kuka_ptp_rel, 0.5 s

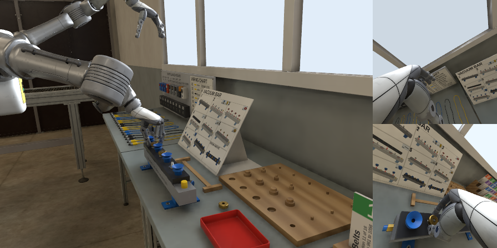R joints 49 69 -78 136 30 -97 124, 520 -311 92, 0 0 -100, 74 -67 0, 11, tips 15 31 134, 19 68 136, 7 48 68, -11 47 60. L joints 111 37 -67 69 -102 90 -124, 674 -29 506, 0 0 -100, -100 0 0, 104, tips 9 10 133, 25 -112 135, 6 -113 135, -11 -113 131. Torso joints 757. Camera 85 -1242 415, 51 82 -24, 84 -54 -5

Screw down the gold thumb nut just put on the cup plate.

R: PTP_REL {A1 0.55, A2 -3.96, A3 2.27, A4 -1.96, A5 6.21, A6 -8.86, A7 10.19}
R: GRIP(0.0)
R: SET_thumb({thumb_x 1.0, thumb_y 0.1, thumb_z -0.5})
L: PTP_REL {A1 -0.10, A2 -0.02, A3 -0.04, A4 0.09, A5 -0.06, A6 -0.08, A7 0.08}
SET_torso({t1 1.2})
